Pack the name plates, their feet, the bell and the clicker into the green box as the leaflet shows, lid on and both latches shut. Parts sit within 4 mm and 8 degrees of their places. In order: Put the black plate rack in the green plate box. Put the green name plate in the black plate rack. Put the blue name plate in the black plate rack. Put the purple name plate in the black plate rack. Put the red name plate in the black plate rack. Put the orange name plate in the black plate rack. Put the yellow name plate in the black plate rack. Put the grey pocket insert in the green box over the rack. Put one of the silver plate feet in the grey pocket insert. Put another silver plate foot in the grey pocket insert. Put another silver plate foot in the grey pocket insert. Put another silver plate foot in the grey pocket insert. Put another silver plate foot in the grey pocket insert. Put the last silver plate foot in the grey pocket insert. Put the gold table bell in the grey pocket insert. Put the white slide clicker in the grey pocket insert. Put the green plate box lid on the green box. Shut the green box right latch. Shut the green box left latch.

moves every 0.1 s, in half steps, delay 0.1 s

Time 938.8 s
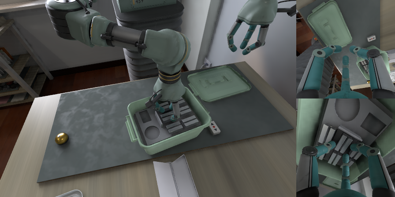C550 R511605331502600496465505594036t500464647i519511647m484510647e445535360 L574571368500600500536500407023t500520646i517490646m483490646e616532421

R482416503500504500500
R454422502500510500500m499501500
R420444500500518500500 L496500499
R391470494502524499500 L494504494
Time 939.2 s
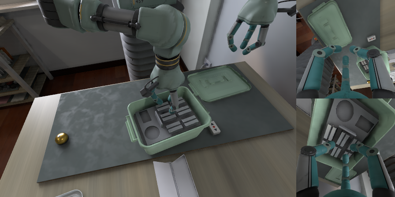C550 R508593331502600495468505595036t500463646i518511647m483510647e443527360 L574571368500600500536500407023t500520646i517490646m483490646e616532421

R374490491502528499500m499500500 L491510484503500501500
R362502488502532499500 L490518474503502501500
R360506487503532501500 L488522468503502503500
R360506487503532501500 L491526463
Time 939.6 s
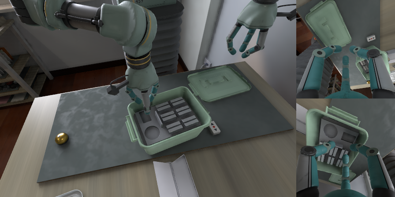C550 R489591329501600496483505598036t500463646i518511647m482510647e426525361 L573574366499600501535501406023t500520646i517490646m483490646e615533420

R360504489503532501500 L490528461501502504500
R360502489502532499500 L492530461501504502500
R360502489502532499500 L491530463501504502500
R360504489502532499500 L491530463501504502500
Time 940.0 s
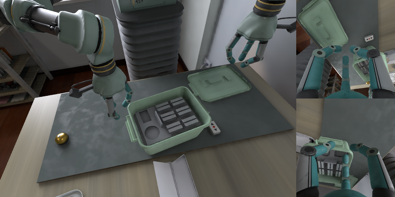C550 R467592327501600497500503600036t500463646i518511647m482510647e409526366 L572578359498600502534503406023t500520646i517490646m483490646e612535416

R360504487503532501500 L491528463501502504500
R362502486503532501500 L488528462501502504500
R362502486503532501500 L488530462501502504500
R362504488503532501500 L490530459501504502500
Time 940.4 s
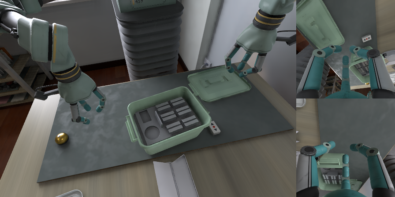C550 R445593324500600498518502598036t500463646i518511647m482510647e394526372 L570583353496600503533504406023t500520646i517490646m483490646e608537412

R363508490502534499500 L490530459501504502500
R363514490502534499500 L490528459501504502500
R370530492502530499500 L488528462501502504500
R381552493 L491528463501502504500
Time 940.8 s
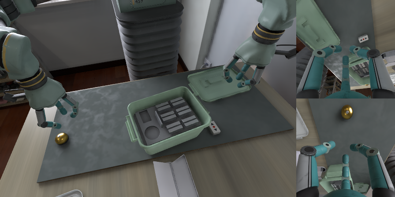C550 R423595321500600499535500594036t500463646i518511647m482510647e384528379 L568588346495600504530506405023t500520646i517490646m483490646e602539407

R398570496501510502500 L491528463501502504500
R417580496 L490528461501504504500
R441580497 L490528461
R462576499 L490528461501504502500
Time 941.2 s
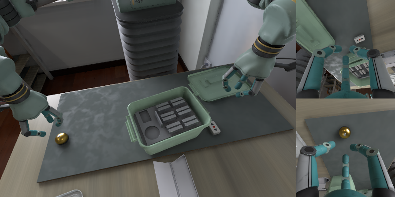C550 R407606320500600500541500591036t500463646i518511647m482510647e379533383 L567593340492600506529508405023t500520646i517490646m483490646e596541403

R480566502 L492526467501502502500
R492552502 L494520475501502502500
R499534503 L497514484
R503516503 L498506492
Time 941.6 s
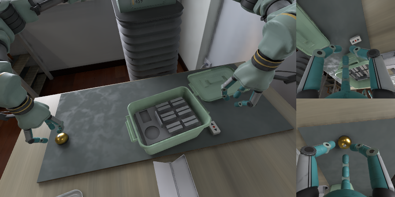C550 R403617319500600500541500591036t500463646i518511647m482510647e379538383 L565597334491599507528509404023t500520646i517490646m483490646e589542399

hold
L501498502
hold
hold
hold
